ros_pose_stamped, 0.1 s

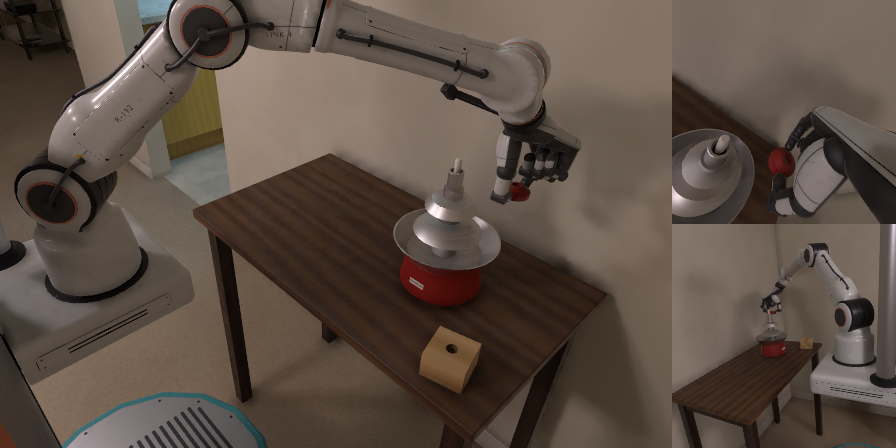R 689 -434 256, 1 -2 -100, 100 0 1, 29, tips 23 32 157, 23 101 159, 9 63 89, -15 60 80, -31 60 72. Camera -99 -791 741, 56 60 -57, 73 -68 1
pose: {position: {x: 0.6889, y: -0.4341, z: 0.2563}, orientation: {x: 0.709, y: 0.705, z: -0.003, w: 0.008}}
gripper: {position: 0.0290}
thumb: {thumb_x: 0.0231, thumb_y: 0.0320, thumb_z: 0.1571}
index: {index_x: 0.0233, index_y: 0.1013, index_z: 0.1587}
middle: {middle_x: 0.0088, middle_y: 0.0632, middle_z: 0.0888}
ring: {ring_x: -0.0146, ring_y: 0.0602, ring_z: 0.0797}
little: {little_x: -0.0312, little_y: 0.0596, little_z: 0.0723}

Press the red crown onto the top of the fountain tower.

pose: {position: {x: 0.6767, y: -0.4028, z: 0.2978}, orientation: {x: 0.708, y: 0.706, z: -0.004, w: 0.002}}
gripper: {position: 0.0135}
thumb: {thumb_x: 0.0227, thumb_y: 0.0360, thumb_z: 0.1566}
index: {index_x: 0.0231, index_y: 0.0980, index_z: 0.1582}
middle: {middle_x: 0.0088, middle_y: 0.0627, middle_z: 0.0895}
ring: {ring_x: -0.0148, ring_y: 0.0598, ring_z: 0.0798}
little: {little_x: -0.0303, little_y: 0.0592, little_z: 0.0725}
